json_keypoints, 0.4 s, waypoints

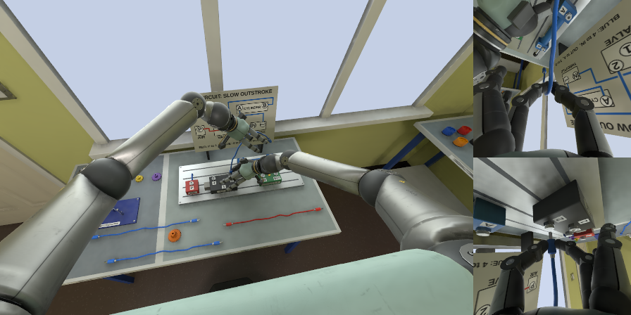R 627 -83 93, 39 65 -66, -84 54 4, 7, tips 0 -14 144, 23 84 143, 0 10 146, -23 78 145. L 668 -159 290, 34 -51 -79, 86 50 5, 0, tips 0 3 145, 23 -78 145, 0 -7 148, -23 -77 145. Base. Camera 131 -15 845, 61 -11 -79, -18 -98 0
{"right": {"points": [580.9, -160.7, 172.1, 638.3, -90.4, 92.5, 615.9, -76.0, 93.6], "thumb": [0.0, -14.1, 143.6], "index": [23.0, 84.1, 143.1], "middle": [0.0, 10.3, 145.5], "ring": [-23.0, 78.0, 144.9]}, "left": {"points": [626.9, -97.2, 384.5, 676.8, -153.7, 290.6, 659.5, -163.7, 289.6], "thumb": [0.0, 3.1, 144.7], "index": [23.0, -78.0, 144.7], "middle": [0.0, -6.9, 147.7], "ring": [-23.0, -77.3, 145.2]}, "base": [0.0, 0.0, 0.000]}

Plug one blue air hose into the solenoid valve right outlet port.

{"right": {"points": [581.5, -160.8, 167.0, 636.2, -88.8, 87.4, 619.4, -78.0, 88.2], "thumb": [0.0, 11.9, 129.6], "index": [23.0, 88.6, 140.0], "middle": [0.0, -29.3, 117.1], "ring": [-23.0, 78.1, 144.9]}, "left": {"points": [627.2, -97.5, 379.7, 677.1, -154.0, 285.8, 659.9, -164.0, 284.8], "thumb": [0.0, -25.3, 125.4], "index": [23.0, -78.2, 144.5], "middle": [0.0, 37.3, 112.8], "ring": [-23.0, -77.8, 145.0]}, "base": [-0.1, 0.1, 0.000]}
